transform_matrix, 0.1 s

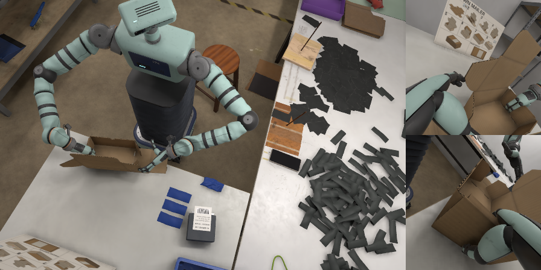R 543 -165 768, 3 2 -100, -4 100 2, 5, tips 13 32 103, 17 48 103, 5 51 103. L 485 105 878, -10 -95 -30, -97 3 23, 81, tips 13 31 89, 18 -110 89, 4 -111 91. Base. Camera 819 379 1992, -42 -4 -91, -30 95 10
right matrix: -0.999 -0.041 0.027 0.543 -0.041 0.999 0.021 -0.165 -0.027 0.019 -0.999 0.768; gripper: 0.005; thumb: 0.013 0.032 0.103; index: 0.017 0.048 0.103; middle: 0.005 0.051 0.103
left matrix: 0.204 -0.974 -0.102 0.485 -0.315 0.034 -0.948 0.105 0.927 0.225 -0.300 0.878; gripper: 0.081; thumb: 0.013 0.031 0.089; index: 0.018 -0.110 0.089; middle: 0.004 -0.111 0.091
base: 0.000 0.000 0.000

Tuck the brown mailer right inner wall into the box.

right matrix: -0.999 -0.039 0.021 0.542 -0.039 0.999 0.019 -0.166 -0.021 0.018 -1.000 0.759; gripper: 0.000; thumb: 0.017 0.041 0.100; index: 0.017 0.044 0.102; middle: 0.005 0.048 0.102
left matrix: 0.204 -0.973 -0.103 0.486 -0.316 0.034 -0.948 0.105 0.926 0.226 -0.301 0.878; gripper: 0.080; index: 0.017 -0.111 0.090
